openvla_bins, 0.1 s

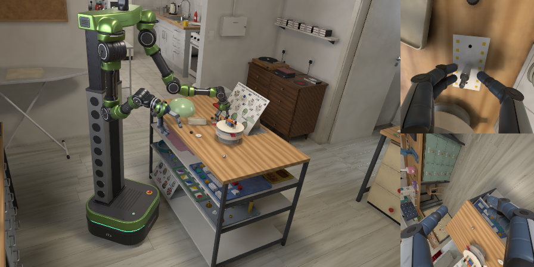R -141 -23 1663, 49 86 12, -80 39 46, 72, tips 0 -45 145, 12 44 147, -12 44 147. L 160 -99 2468, -21 89 40, 87 -2 49, 35, tips 0 27 145, 12 -26 147, -12 -26 146. Base. Camera 1093, 9 -88 -47

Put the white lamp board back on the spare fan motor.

128 128 128 128 128 128 147 128 128 128 128 128 128 128 128 128 128 128 128 128 128 128 72 128 128 128 128 128 128 128 128 128 128 128 128
